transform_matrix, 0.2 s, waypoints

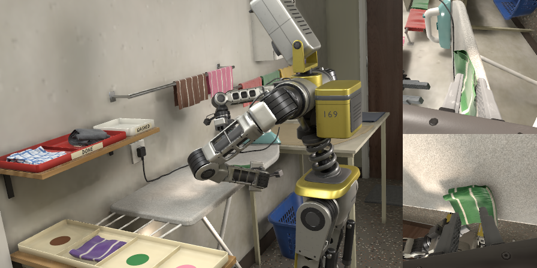R 449 -129 987, -27 27 -92, 17 -93 -32, 30. L 316 -81 894, 56 -79 -24, 0 30 -95, 22. Base. Camera -519 1482 1513, 55 -80 -24, -84 -54 -10
right matrix: 0.947 0.174 -0.270 0.449 0.247 -0.931 0.268 -0.129 -0.204 -0.321 -0.925 0.987; gripper: 0.030
left matrix: -0.828 0.005 0.560 0.316 -0.534 0.297 -0.792 -0.081 -0.170 -0.955 -0.243 0.894; gripper: 0.022
base: 0.000 0.000 0.000

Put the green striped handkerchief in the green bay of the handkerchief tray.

left matrix: -0.830 -0.003 0.558 0.316 -0.535 0.288 -0.794 -0.079 -0.158 -0.958 -0.241 0.892; gripper: 0.008
